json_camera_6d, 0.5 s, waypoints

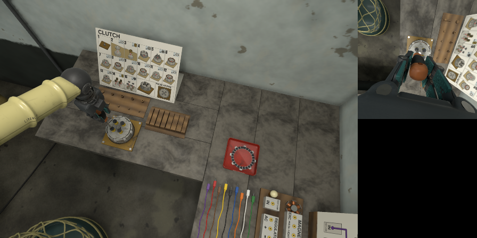R -302 -22 888, -1 37 93, 42 -84 34, 31. Base. Camera 1071, 0 -40 -91
{"arm": {"position": [-0.302, -0.022, 0.888], "rotation": [-0.908, -0.393, 0.145, 0.418, -0.844, 0.336], "gripper": 0.031}, "base": [0.000, 0.000, 0.000]}

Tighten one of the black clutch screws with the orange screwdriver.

{"arm": {"position": [-0.300, -0.028, 0.882], "rotation": [-0.974, 0.202, -0.105, -0.227, -0.900, 0.373], "gripper": 0.000}, "base": [0.000, 0.000, 0.000]}
